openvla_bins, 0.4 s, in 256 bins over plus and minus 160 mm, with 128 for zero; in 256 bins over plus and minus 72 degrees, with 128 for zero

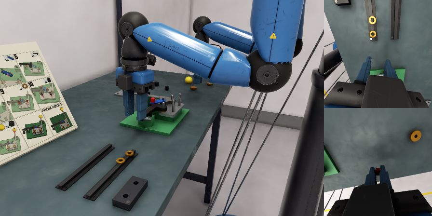R 154 -118 1091, -2 92 38, 43 -33 84, 14. L -73 13 697, -2 93 38, -80 -25 55, 35. Base. Camera 379, 3 -93 -37

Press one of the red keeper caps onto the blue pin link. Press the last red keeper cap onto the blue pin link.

92 133 88 128 128 128 1 115 164 90 128 115 123 94 128 128 128
